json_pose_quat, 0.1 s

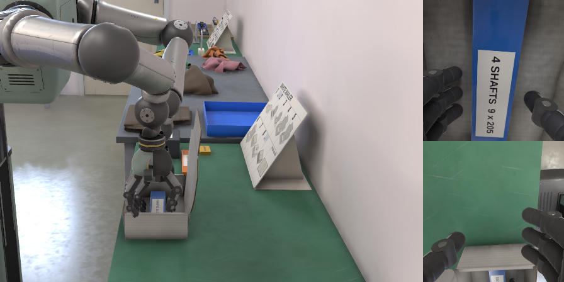R 357 -251 168, 1 0 -100, -100 -1 -1, 61, tips 0 -40 144, 23 38 146, 0 39 147, -23 38 146. L 364 9 34, 0 0 -100, 100 0 0, 66, tips 0 43 145, 23 -41 146, 0 -41 146, -23 -41 146. Base. Camera 392 -1400 758, 8 93 -35, 100 -7 4
{"right": {"position": [0.357, -0.251, 0.168], "rotation": [0.002, -0.709, 0.705, -0.005], "gripper": 0.061, "thumb": [0.000, -0.040, 0.144], "index": [0.023, 0.038, 0.146], "middle": [0.000, 0.039, 0.147], "ring": [-0.023, 0.038, 0.146]}, "left": {"position": [0.364, 0.009, 0.034], "rotation": [0.001, -0.707, -0.707, 0.000], "gripper": 0.066, "thumb": [0.000, 0.043, 0.145], "index": [0.023, -0.041, 0.146], "middle": [0.000, -0.041, 0.146], "ring": [-0.023, -0.041, 0.146]}, "base": [0.000, 0.000, 0.000]}

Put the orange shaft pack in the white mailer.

{"right": {"thumb": [0.000, -0.041, 0.144], "middle": [0.000, 0.038, 0.147], "ring": [-0.023, 0.039, 0.146]}, "left": {"position": [0.364, 0.009, 0.046], "gripper": 0.067, "thumb": [0.000, 0.044, 0.145], "index": [0.023, -0.043, 0.146], "middle": [0.000, -0.041, 0.147], "ring": [-0.023, -0.042, 0.146]}}
